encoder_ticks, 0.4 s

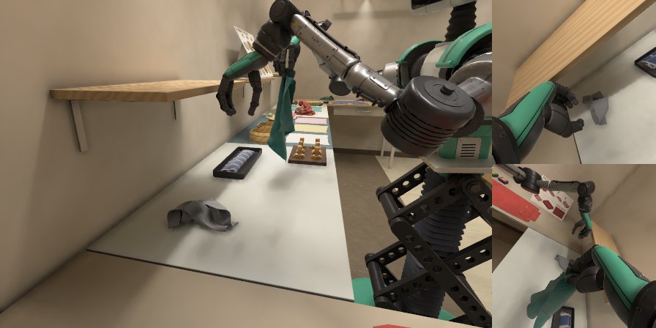R joints 81 31 -41 93 96 -87 -19, 485 -38 396, 4 17 -99, 21 96 17, 0, tips 15 39 125, 23 51 126, 3 50 125, -13 47 122, -27 49 110. L joints 70 52 -39 102 57 -92 33, 561 267 314, 0 -1 -100, -100 0 0, 32, tips 15 -23 124, 21 -70 125, 4 -70 125, -13 -70 121, -28 -73 109. Torso joints 281. Base. Camera 377 911 406, 25 -91 -33, -97 -26 0
2970,2401,1578,3108,3136,1054,1827,0,15,39,125,23,51,126,3,50,125,-13,47,122,-27,49,110,2840,2637,1605,3203,2692,1003,2423,32,15,-23,124,21,-70,125,4,-70,125,-13,-70,121,-28,-73,109,281,0,0,2048

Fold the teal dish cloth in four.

2970,2401,1578,3108,3136,1054,1828,0,17,61,116,20,38,121,5,45,122,-13,47,121,-27,49,110,2840,2637,1605,3204,2692,1003,2423,32,15,-23,124,21,-70,125,4,-71,125,-13,-70,121,-28,-72,109,281,0,0,2048
